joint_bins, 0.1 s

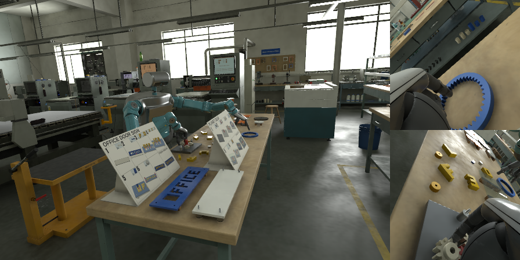R joints 51 32 -30 112 75 -93 -24, 464 -128 44, -6 0 -100, 21 98 -1, 21, tips 15 20 124, 15 67 125, 7 44 66. L joints 81 41 -58 71 44 -73 43, 697 360 55, 0 0 -100, -95 -33 0, 72, tips 15 12 123, 15 -105 124, 7 -44 74. Torso joints 208. Base. Camera 1495 -1387 518, -57 79 -23, 82 58 -6

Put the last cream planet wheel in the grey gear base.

127 128 128 128 128 128 128 15 128 128 128 128 127 128 128 128 128 128 128 128 128 128 128 128 190 128 128 128 128 128 128 128 128 128 128 128 128 128
